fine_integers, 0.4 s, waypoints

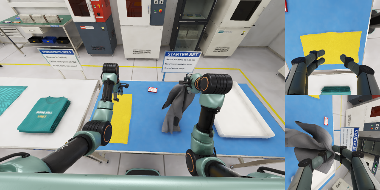R 552 -237 475, 71 0 -71, 71 0 71, 0, tips 0 -10 143, 12 7 144, -12 6 144. L 586 176 301, 0 0 -100, -99 12 0, 38, tips 0 28 146, 12 -27 146, -12 -27 146. Base. Head 1 51. Camera 131 1 898, 62 1 -78, 2 -100 0
55232,-23690,47498,17600,17550,7274,0,0,-1000,14327,1151,657,14384,-1152,638,14384,58577,17611,30149,-20825,23500,35,3759,0,2784,14560,1151,-2672,14630,-1151,-2697,14632,0,0,0,184,8975

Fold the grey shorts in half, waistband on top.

55932,-23672,48838,17328,17267,7601,0,0,571,13510,1152,-393,13901,-1152,-404,13887,58576,17621,30177,-20824,23497,42,3740,0,2799,14614,1151,-2661,14636,-1152,-2773,14603,0,3,0,184,8975
